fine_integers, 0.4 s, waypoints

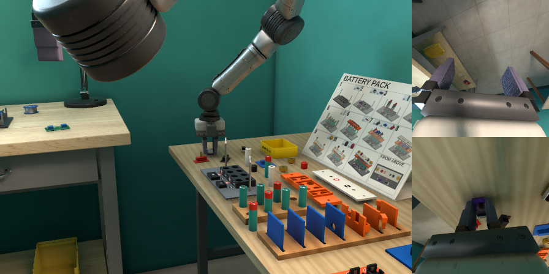R 360 -496 21, 0 0 -100, -94 -35 0, 21. L 442 193 394, 0 0 -100, 0 100 0, 94. Base. Camera 56 836 439, 22 -94 -26, -97 -23 -1
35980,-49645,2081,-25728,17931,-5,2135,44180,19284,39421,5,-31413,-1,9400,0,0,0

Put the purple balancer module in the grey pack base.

35690,-48564,7657,-24335,19822,-11,1086,44180,19287,39425,5,-31413,-2,9400,1,-1,0
